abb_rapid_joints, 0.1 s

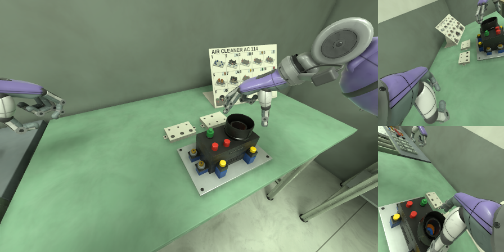R joints 109 58 -60 109 95 -74 -5, 506 -164 1030, 0 1 -100, 58 82 0, 96, tips 15 -10 124, 23 104 125, 6 103 126, -10 40 66. L joints 127 91 -77 116 99 -71 1, 440 352 1052, 0 0 -100, -90 43 0, 15, tips 18 -25 106, 17 -68 108, 6 -43 74, -10 -40 66. Torso joints 382. Base. Head 0 41. Camera 186 1 1269, 75 0 -66, 0 -100 0
T_ROB_R: MoveAbsJ [108.5,58.1,-60.1,108.6,94.6,-74.0,-5.5], vmax, fine, tool0;
T_ROB_R: g_MoveTo 96.0;
T_ROB_R: Set_thumb [15.2,-9.8,123.7];
T_ROB_R: Set_index [23.2,103.6,125.0];
T_ROB_R: Set_middle [6.0,103.2,125.6];
T_ROB_R: Set_ring [-9.8,39.9,65.9];
T_ROB_L: MoveAbsJ [127.5,91.4,-77.3,116.2,98.9,-70.9,0.6], vmax, fine, tool0;
T_ROB_L: g_MoveTo 15.4;
T_ROB_L: Set_thumb [17.6,-25.4,106.4];
T_ROB_L: Set_index [17.0,-68.2,108.1];
T_ROB_L: Set_middle [6.3,-43.3,74.1];
T_ROB_L: Set_ring [-9.8,-40.3,66.0];
Set_torso [382.1];
Set_base [0.0,0.0,0.0];
Set_head [0.1,41.2];

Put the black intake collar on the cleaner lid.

T_ROB_R: MoveAbsJ [109.0,63.9,-57.2,109.8,98.3,-76.3,-6.9], vmax, fine, tool0;
T_ROB_R: Set_thumb [14.7,-9.0,124.3];
T_ROB_R: Set_index [23.1,103.6,125.2];
T_ROB_R: Set_middle [6.0,103.4,125.6];
T_ROB_L: MoveAbsJ [127.5,91.4,-77.3,116.3,98.9,-71.0,0.7], vmax, fine, tool0;
T_ROB_L: Set_middle [6.3,-43.4,74.2];
T_ROB_L: Set_ring [-9.8,-40.3,66.1];
Set_base [0.1,-0.1,0.0];
